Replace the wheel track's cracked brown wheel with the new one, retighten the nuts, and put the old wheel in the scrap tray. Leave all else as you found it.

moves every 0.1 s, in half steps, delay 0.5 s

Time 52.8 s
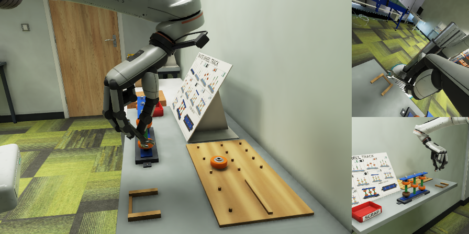C521 R473557387497600498410496457008t521550676i534578678m508579678r486561579l469559572e402477397

R446490606501456502500
R446490606500452500500
R446490606500448500500
R446490603501446502500t504522493m500490495
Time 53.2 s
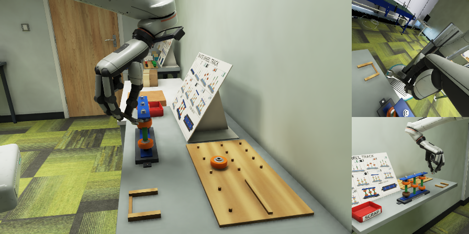C521 R462555411497600496419496442008t521550676i534578678m508579678r486561579l469559572e392472405

R453490593501450502500
R460492582501456502500
R470502562501466502500
R480512539503478500500
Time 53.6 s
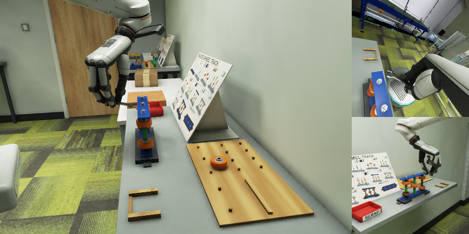C521 R450553435499600494442495418008t521550676i534578678m508579678r486561579l469559572e382469412

R496516518503490500500
R514512505
R531510501
R537506502
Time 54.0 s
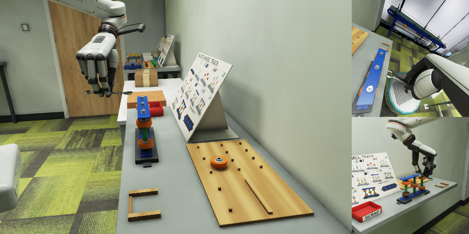C521 R440551456501600493477493403008t521550676i534578678m509579678r486561579l469559572e375469418

R526502500
hold
hold
R498498497
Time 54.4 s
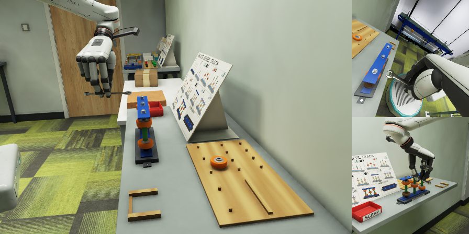C521 R439555462501600493488493401008t521550676i534578678m509579678r486561579l469559572e376470422

hold
hold
hold
hold
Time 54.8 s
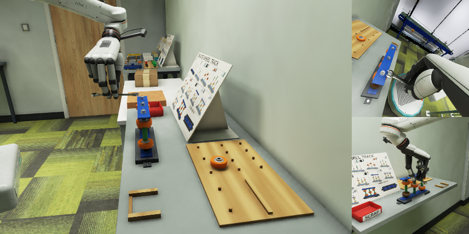C521 R444555463501600494487494401008t521550676i534578678m509579678r486561579l469559572e378472423

R499498496
hold
R499498496
hold
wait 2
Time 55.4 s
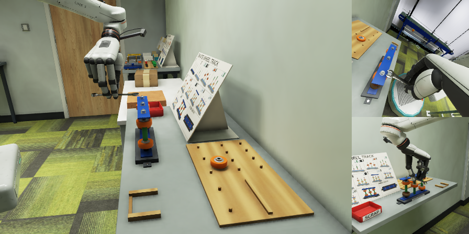C521 R444555463501600494487494401008t521550676i534578678m509579678r486561579l469559572e378471423

R510498503
R521500507
R525500506501502502500
R522500503
R513498500
R503498498499498498500
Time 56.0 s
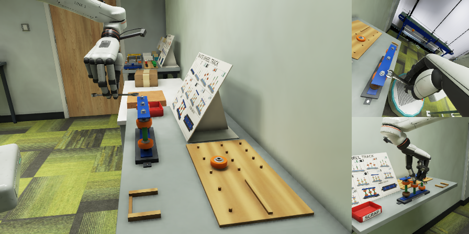C521 R445555463501600494487494401008t521550676i534578678m509579678r486561579l469559572e378472423

R498498491500492497500
R499498486502484499500
R500496480500474500500
R500498474500464500500
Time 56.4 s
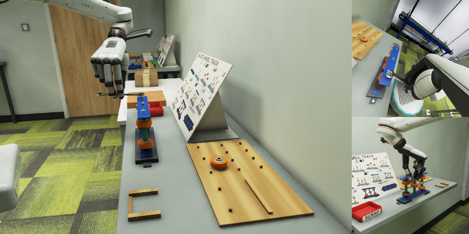C521 R449556464500600494486494401008t521550676i534578678m509579678r486561579l469559572e382474425

R501498472500462500500
R502496470500462500500
R506496472502462499500
R507498474502462499500
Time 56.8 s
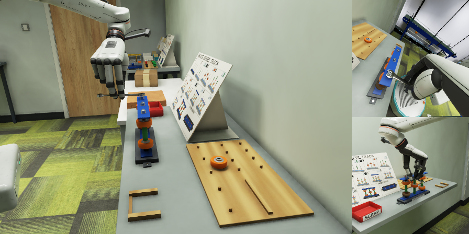C521 R449556462501600494495494400008t521550676i534578678m509579678r486561579l469559572e380472424

R507498474500462500500
R510496474500462500500t504523492i497489496m499490494
R513496475500464497500
R513498477500466497500
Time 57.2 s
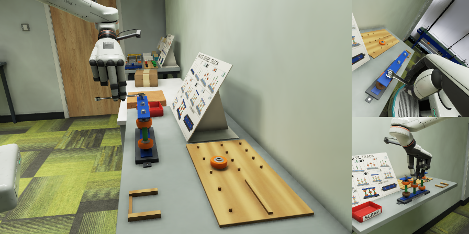C521 R450556457502600495524494403008t521550676i534578678m509579678r486561579l469559572e373468416

R507498487499478498500
hold
hold
R500498497
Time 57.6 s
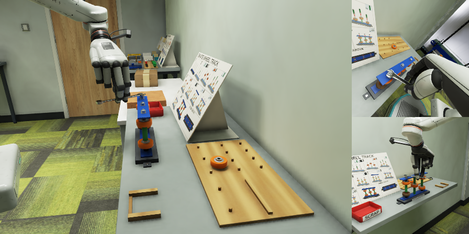C521 R453556452503600496551495414008t522550676i534578678m510579677r486561579l469559572e365464407

hold
hold
hold
hold
